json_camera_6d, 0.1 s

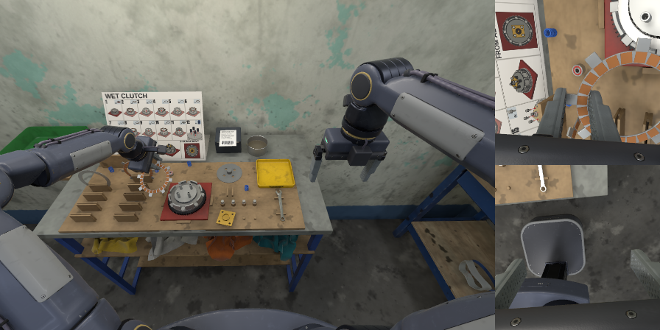R 212 25 513, 0 70 72, 100 -1 1, 110. L -327 -6 803, 9 28 96, -13 95 -27, 23. Base. Camera 723, 0 -70 -72
{"right": {"position": [0.212, 0.025, 0.513], "rotation": [-0.013, -0.718, 0.696, 1.000, -0.010, 0.009], "gripper": 0.110}, "left": {"position": [-0.327, -0.006, 0.803], "rotation": [0.987, 0.101, -0.124, -0.131, 0.955, -0.267], "gripper": 0.023}, "base": [0.000, 0.000, 0.000]}

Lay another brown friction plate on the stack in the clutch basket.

{"right": {"position": [0.212, 0.024, 0.513], "rotation": [-0.013, -0.717, 0.697, 1.000, -0.009, 0.010], "gripper": 0.110}, "left": {"position": [-0.275, 0.010, 0.808], "rotation": [0.997, 0.042, -0.066, -0.068, 0.877, -0.476], "gripper": 0.013}, "base": [0.000, 0.000, 0.000]}
